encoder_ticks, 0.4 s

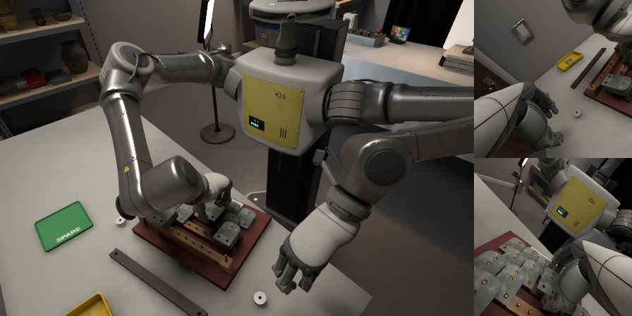R joints 111 22 -108 72 -27 92 48, 481 74 62, -2 -1 -100, -99 -12 2, 52, tips 13 17 134, 26 85 135, 7 85 135, -11 45 62. L joints 128 101 -122 139 77 -50 53, 527 330 127, 0 0 -100, -97 23 0, 35, tips 14 -25 134, 25 -76 135, 7 -77 135, -11 -43 71. Torso joints 557. Base. Camera 772 408 589, -58 -50 -64, -63 78 -4
3314,2296,820,2867,1743,3099,2592,52,13,17,134,26,85,135,7,85,135,-11,45,62,3503,3194,657,3626,2926,1474,2657,35,14,-25,134,25,-76,135,7,-77,135,-11,-43,71,557,0,0,2048

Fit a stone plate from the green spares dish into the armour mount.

3291,2275,816,2827,1765,3146,2577,37,12,25,133,25,82,135,7,81,135,-11,45,62,3504,3194,657,3627,2926,1474,2657,36,15,-25,134,25,-76,135,7,-77,135,-11,-43,71,557,0,0,2048
